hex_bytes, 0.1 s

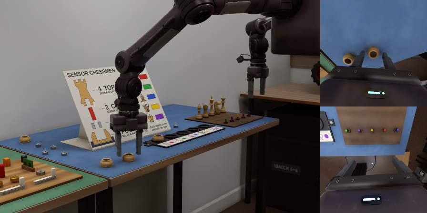R 417 303 1983, 0 100 0, 58 0 82, 110. L -99 405 1427, 0 100 0, 94 0 35, 54. Base. Camera 429, 0 18 98, 100 0 0

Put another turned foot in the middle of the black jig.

8008008008008008000007F97FD814800800800E07800800800
